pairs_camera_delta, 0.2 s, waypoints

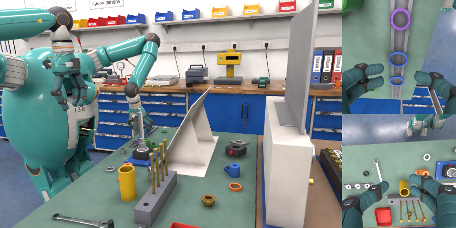R -300 -32 730, 4 96 27, 33 -26 91, 34, tips 0 -26 145, 12 25 146, -12 25 146. L -154 85 1262, 13 84 52, -94 -5 33, 46, tips 0 33 131, 12 -30 130, -12 -30 130. Base. Camera 457, -4 -96 -26

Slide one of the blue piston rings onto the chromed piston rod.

R: position x=+0 y=+0 z=+0 grip=+1 thumb thumb_x=+0 thumb_y=+0 thumb_z=+0 index index_x=+0 index_y=+0 index_z=+0 middle middle_x=+0 middle_y=+1 middle_z=+0 | L: position x=+2 y=+19 z=+4 rotation rx=+0.0 ry=+0.0 rz=-0.1 grip=+1 thumb thumb_x=+0 thumb_y=+0 thumb_z=-1 index index_x=+0 index_y=-1 index_z=+0 middle middle_x=+0 middle_y=-1 middle_z=+0 | base forward=+0 left=+0 turn_left=+0.0
